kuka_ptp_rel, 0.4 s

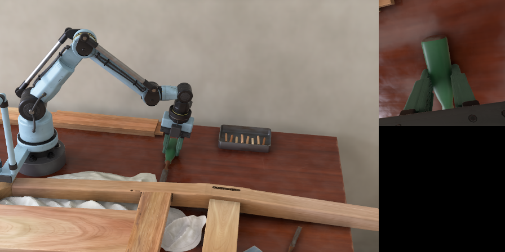R joints -12 40 132 2 100 102, 400 96 823, -18 0 -98, 98 0 -18, 30. Camera 628 -1559 1947, -9 85 -53, 99 12 2

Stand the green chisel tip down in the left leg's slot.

PTP_REL {A1 0.15, A2 -3.75, A3 -4.45, A4 -0.19, A5 -0.38, A6 -4.67}
GRIP(0.0)
